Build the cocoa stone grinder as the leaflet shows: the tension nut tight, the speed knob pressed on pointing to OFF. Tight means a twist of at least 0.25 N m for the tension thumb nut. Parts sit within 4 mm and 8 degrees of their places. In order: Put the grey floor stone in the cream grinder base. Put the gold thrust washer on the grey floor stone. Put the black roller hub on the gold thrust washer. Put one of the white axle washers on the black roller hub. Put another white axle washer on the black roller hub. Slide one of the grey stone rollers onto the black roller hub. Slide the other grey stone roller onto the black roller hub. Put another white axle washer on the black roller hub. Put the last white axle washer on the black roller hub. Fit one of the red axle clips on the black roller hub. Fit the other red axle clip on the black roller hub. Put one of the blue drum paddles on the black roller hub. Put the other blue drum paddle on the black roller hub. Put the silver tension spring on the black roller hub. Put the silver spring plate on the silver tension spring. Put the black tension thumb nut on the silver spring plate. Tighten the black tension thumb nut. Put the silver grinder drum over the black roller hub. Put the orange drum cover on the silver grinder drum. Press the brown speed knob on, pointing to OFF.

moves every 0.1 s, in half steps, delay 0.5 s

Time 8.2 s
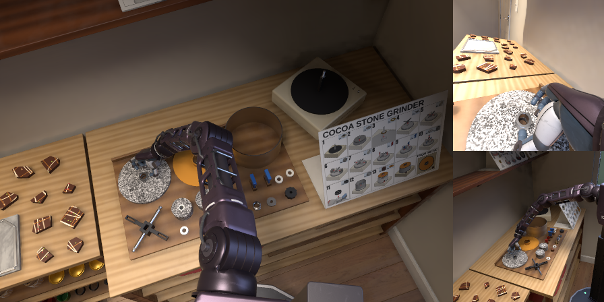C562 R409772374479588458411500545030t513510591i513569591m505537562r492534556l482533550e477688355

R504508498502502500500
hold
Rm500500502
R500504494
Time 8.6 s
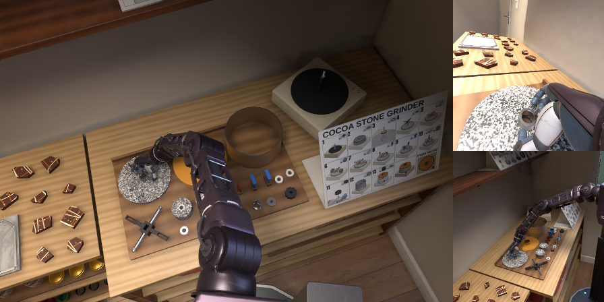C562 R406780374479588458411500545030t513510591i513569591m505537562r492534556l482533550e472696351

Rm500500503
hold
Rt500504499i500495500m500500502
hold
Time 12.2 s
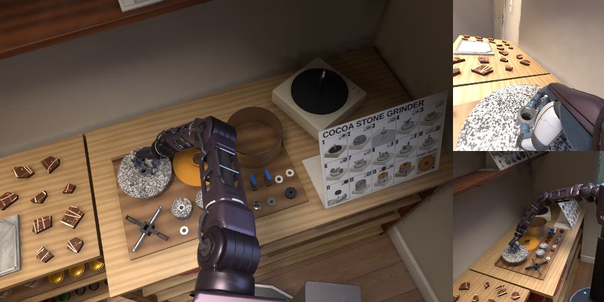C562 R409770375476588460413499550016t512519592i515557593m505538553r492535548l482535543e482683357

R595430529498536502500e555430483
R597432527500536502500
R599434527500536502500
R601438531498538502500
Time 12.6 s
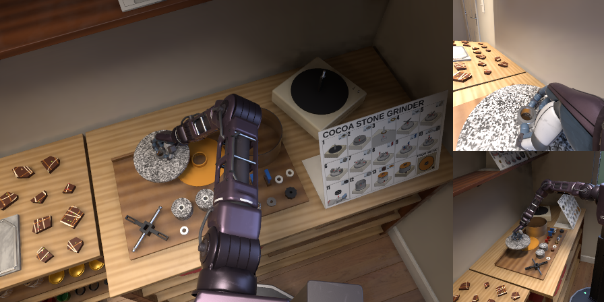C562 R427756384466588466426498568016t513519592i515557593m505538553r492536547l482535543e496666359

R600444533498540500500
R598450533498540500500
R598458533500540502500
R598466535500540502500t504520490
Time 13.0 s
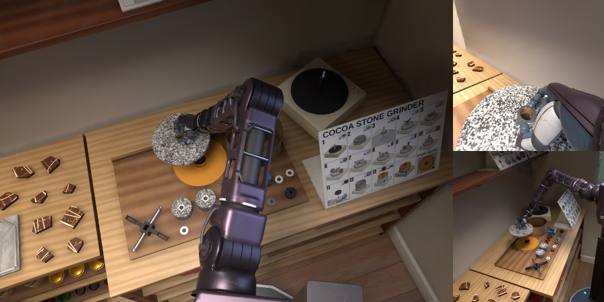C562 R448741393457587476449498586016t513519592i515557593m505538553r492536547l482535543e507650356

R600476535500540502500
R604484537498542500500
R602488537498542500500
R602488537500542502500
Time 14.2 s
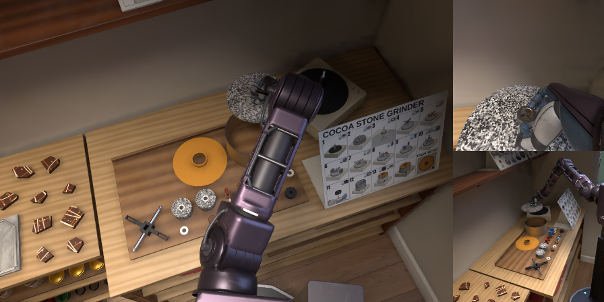C562 R510725419449585516531501595016t513519592i515557593m505538553r492536547l482535543e523637346

hold
hold
hold
Rt505520490
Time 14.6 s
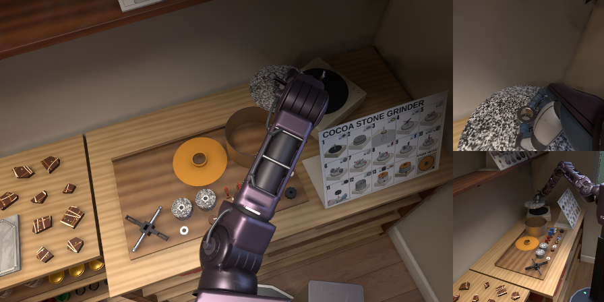C562 R526725426453584526552502585016t513519592i515557593m505538553r492536547l482535543e526642346

B499500500
B494496500
B483490500
B470484500
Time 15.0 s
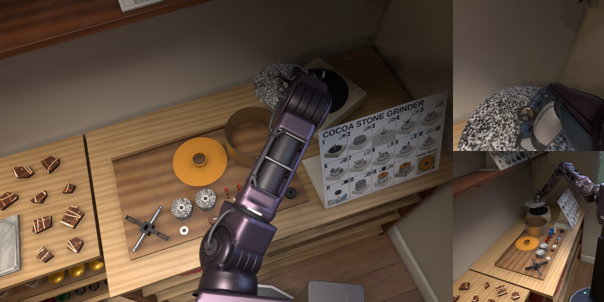C562 R529725428455585528556502583016t514519592i515557593m505538553r492536547l482535543e527643346

B460479499
B453475499
B448472499
B447471499
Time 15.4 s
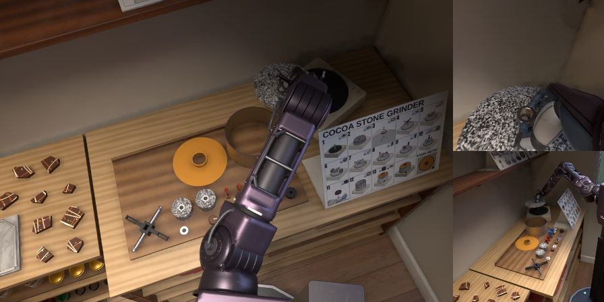C562 R530725428455585528556502583016t515519592i515557593m505538553r492536547l482535543e528643347

B449472499
B454475500
B461479500
B472485499
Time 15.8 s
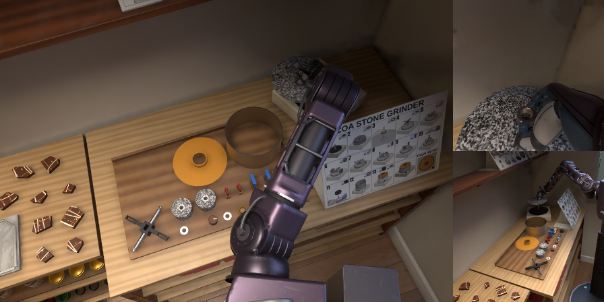C562 R544725434455585528556502583016t515519592i515557593m505538553r492536547l482535543e545644354

B484492499
hold
hold
hold
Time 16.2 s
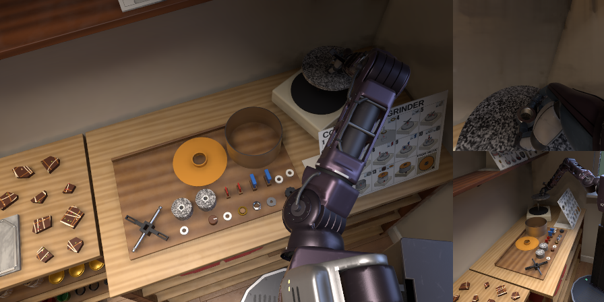C562 R570725445455585528556502583016t515519592i515557593m505538553r492536547l482535543e569643364

hold
R502496494
hold
hold
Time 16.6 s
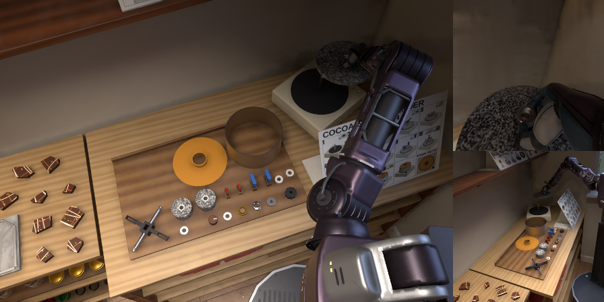C562 R581725449455585528556502583016t515519592i515557593m505538553r492536547l482535543e577643367

hold
hold
hold
hold
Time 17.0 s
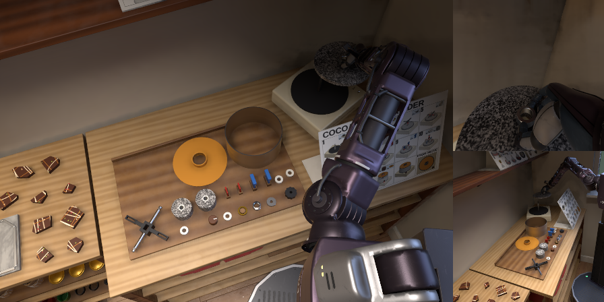C562 R580725449455585529556502583016t515519592i515557593m505538553r492536547l482535543e577643367

R503484512e485508511
R509474530
R512470539
R509484526
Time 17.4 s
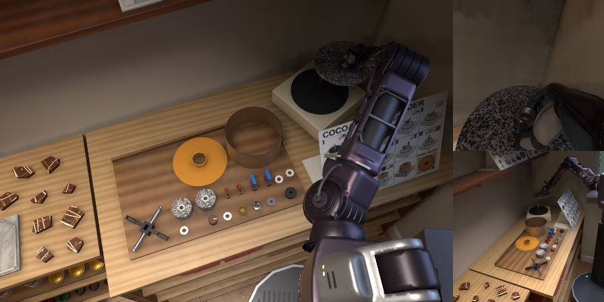C562 R580725449455585529556502583016t515519592i515557593m505538553r492536547l482535543e577643367

R504506502
R501528476
R496538454
R489542443e549504474
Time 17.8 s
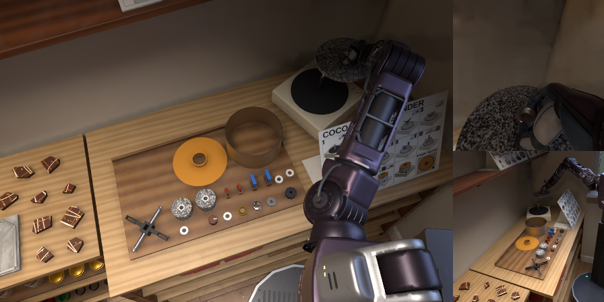C562 R581724451455585529556502583016t515519592i515557593m505538553r492536547l482535543e574644369

R486528455e526508491
R489510477
hold
hold
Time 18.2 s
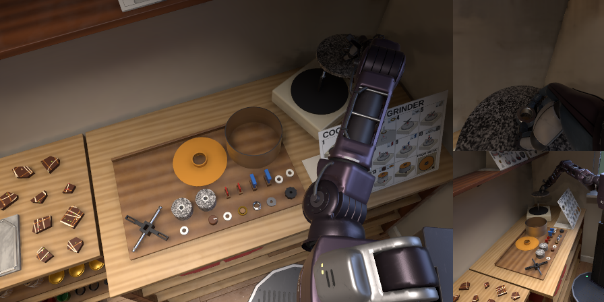C562 R583724456455585528556502583016t515519592i515557593m505538553r492536547l482535543e571648372

Rt502520490
hold
R492492494
R470488501502500502500
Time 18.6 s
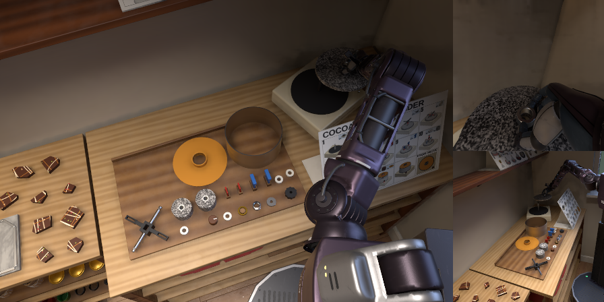C562 R582732448455585529556502583016t515519592i515557593m505538553r492536547l482535543e578649369

R446486507506500502500
R427486513508500502500
R423494512
R448518508504500502500
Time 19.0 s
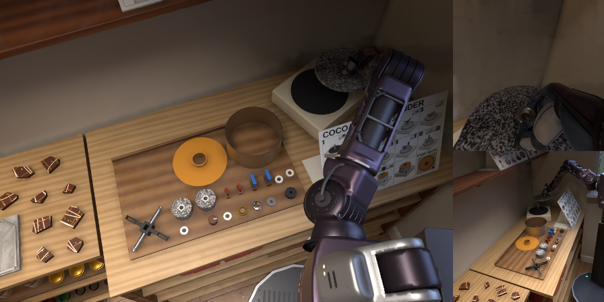C562 R582732448455585529556502583016t515519592i515557593m505538553r492536547l482535543e578649369

R478544501
R496550496
R500540494
R498520494
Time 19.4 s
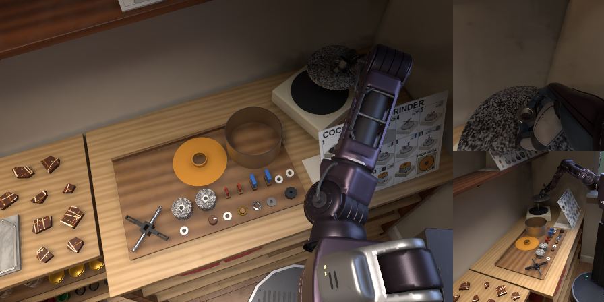C562 R573731451454583531556500583016t514519592i515557593m505538553r492536547l482535543e570647372

hold
hold
hold
hold
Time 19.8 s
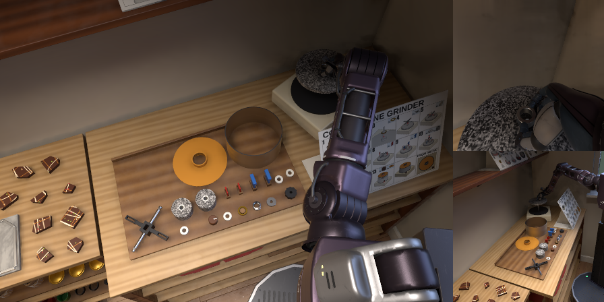C562 R566738452453582532556500583016t514519592i515557593m505538553r492536547l482535543e563653376

R498494494
hold
R500494496500500502500
R502494498500500504500e496512504
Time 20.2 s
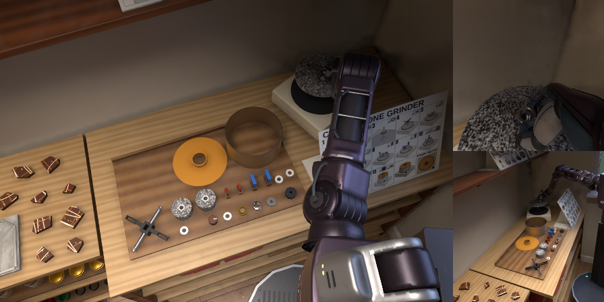C562 R566743452453582532556500583016t514519592i515557593m505538553r492536547l482535543e561656377

R502502498500500504500e488518505
R498510496e482522507
hold
R496500494
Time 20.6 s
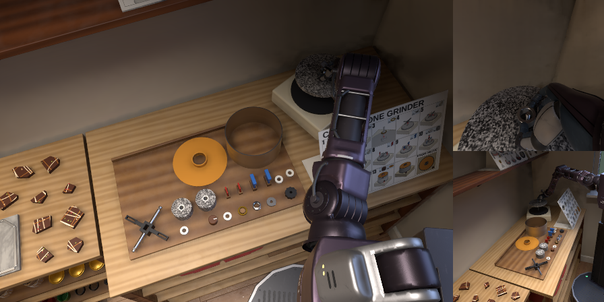C562 R567743452453582532556500583016t514519592i515557593m505538553r492536547l482535543e561657377

hold
hold
hold
hold
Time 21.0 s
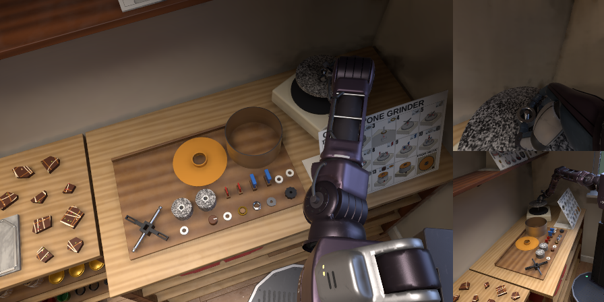C562 R567745452451581532556501583016t514519592i515557593m505538553r492536547l482535543e559659377

hold
R496490494
R496488492
R496488492
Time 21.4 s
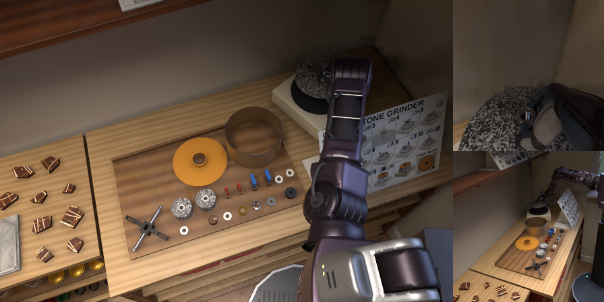C562 R567746453451581532556501583016t514519592i515557593m505538553r492536547l482535543e559660378

hold
hold
R498504494
R498516494
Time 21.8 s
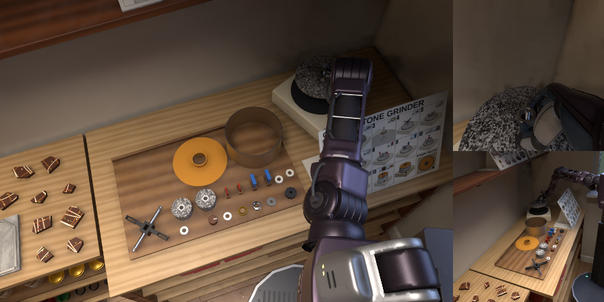C562 R567746453451581532556501583016t514519592i515557593m505538553r492536547l482535543e559660378

R496526494
R496530494
R496532494
R496532494
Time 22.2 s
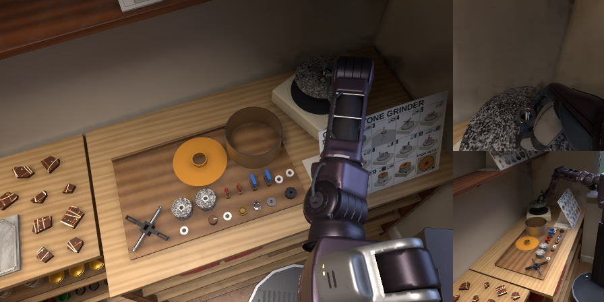C562 R567745452451581532556501583016t514519592i515557593m505538553r492536547l482535543e559659378

R496534494
R496534496e484556495
R496532496e496552494
R498530494e500550492
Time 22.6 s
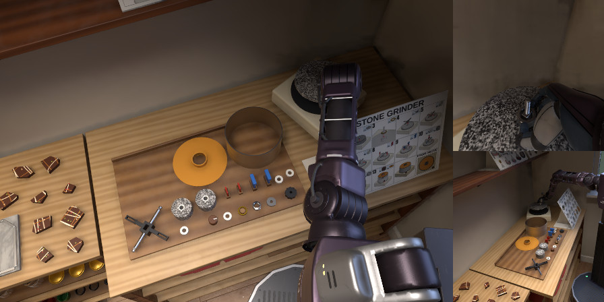C562 R567751452451581532556501583016t514520592i515557593m505538553r492536547l482535543e555666379

R498518494e502538492
R498508494e504524496
R498504494e502514498
Re502510500
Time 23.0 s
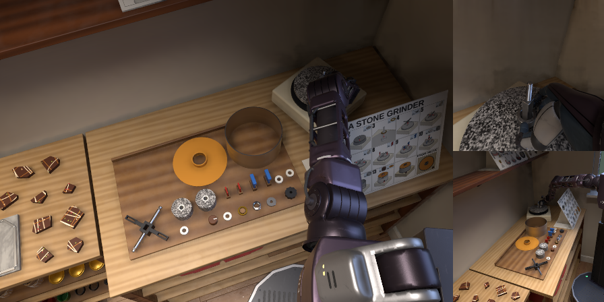C562 R567760452451581532556501583015t514520592i515557593m505538553r492536547l482535543e549677379

hold
hold
hold
R496508496t502510496i501489495
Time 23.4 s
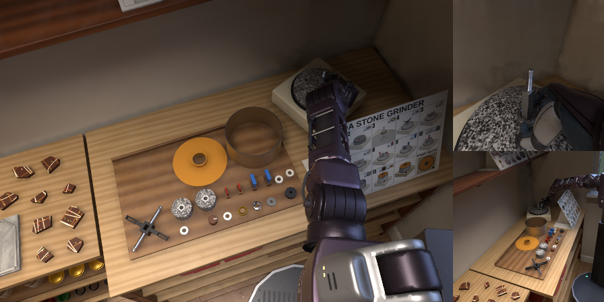C562 R567763452451581532556501583016t514520591i515557592m505538553r492536547l482535543e549683377

Rt499500500i500499500
Rt500498500i500502500
Rt499495501i500504500
Rt499491500i499511499m500499502r500500501l500500501
Rt499490500i498512499m500499506r500497503l500499503
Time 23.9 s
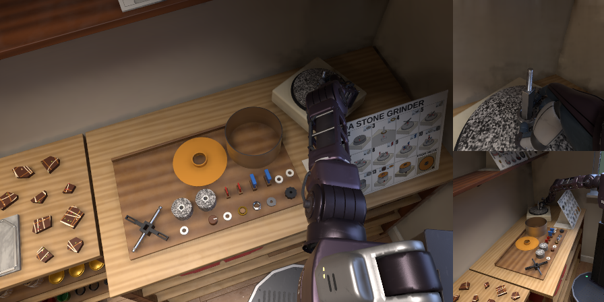C562 R567763452451581532556501583016t514520591i516557592m505538553r492536547l482535543e549684377

Rt498489499i497511499m500498506r500498505
Rt497492499i497507499m500499506r500499503l501499504
Ri497504499m500500504r500500502l500500503
R498502496500500500500t498503500i499498500r500500504l501499504
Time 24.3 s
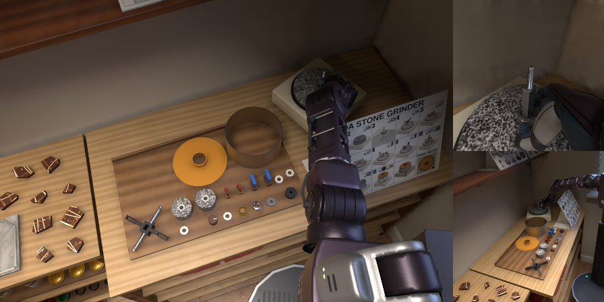C562 R567764452451581532556501583019t514518591i516560592m505538553r492536547l482535543e549685377

Rt500508499i501492500m500501501r500500503l500500501
Rt500510499i501490499m500500498r500501499l500500498
R500496494r500500498l501500498
R507482488t499498500i499502501m500500502r500500502l500500501
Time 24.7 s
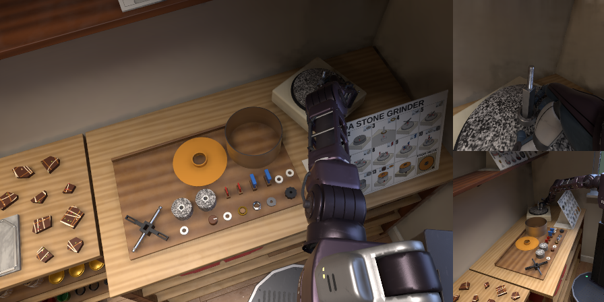C562 R567764452451581532556501583033t514508591i514571591m505536558r492534551l482534546e549685377

R511466484i499505501m500500504r500500502l500499502
R513452487t500496500r500500502
R507456488r500500501l500500501
hold
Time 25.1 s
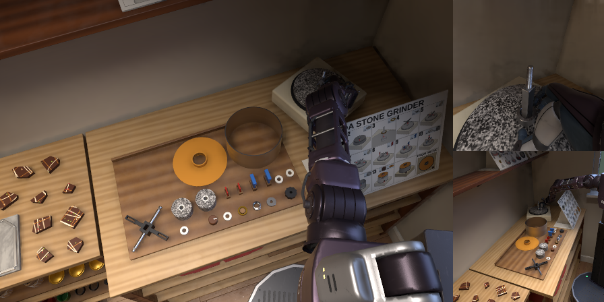C562 R567764452451581532556501583027t513512591i513566591m506537560r492534554l482533548e549685377

R496492496
hold
hold
hold
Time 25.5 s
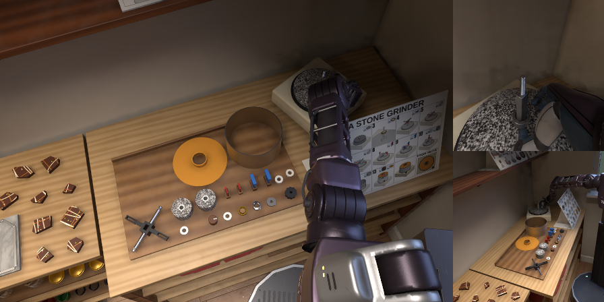C562 R569759450451581533556501583029t512511591i513568591m506536562r492534554l482533549e550677378

hold
R500498498
R500500500
hold
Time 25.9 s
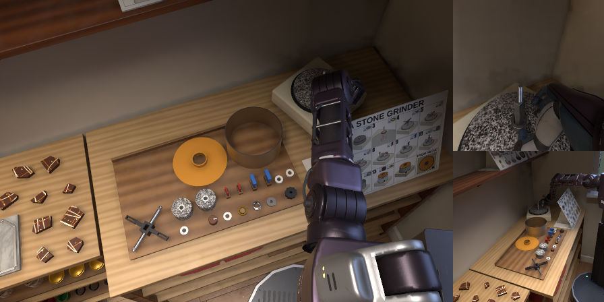C562 R569756450451581532556501583030t513510591i513569591m506536563r492534555l482533550e551673379

hold
hold
R498464498t500501500
R496430500t500503500i500497500m500500499
R494402498500498500500t500501500i500498500
